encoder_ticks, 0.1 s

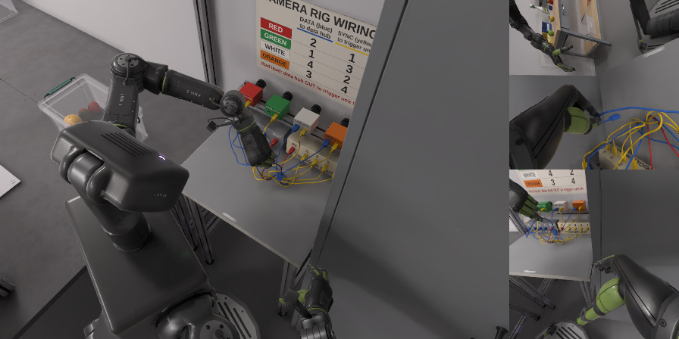R joints 59 82 -96 138 -143 21 -100, 312 -145 136, -14 61 -78, 98 22 0, 96, tips 15 -12 123, 21 106 124, 4 106 125, -13 107 122, -28 104 102. L joints 96 67 -108 113 -64 43 79, 446 194 185, 56 -16 -82, 46 87 15, 0, tips 15 -40 125, 17 -50 125, 7 -45 63, -10 -43 56, -22 -41 51. Torso joints 468. Base. Camera 61 -356 1085, 30 50 -81, 85 -53 -1
2722,2976,959,3617,418,2283,914,96,15,-12,123,21,106,124,4,106,125,-13,107,122,-28,104,102,3142,2806,817,3335,1323,2535,2947,0,15,-40,125,17,-50,125,7,-45,63,-10,-43,56,-22,-41,51,468,0,0,2048

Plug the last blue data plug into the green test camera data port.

2722,2976,959,3617,418,2283,914,96,15,-12,123,21,106,124,4,106,125,-13,107,122,-28,104,102,3142,2806,817,3335,1323,2535,2947,0,18,-65,114,22,-28,115,7,-45,63,-10,-43,56,-21,-41,51,468,0,0,2048
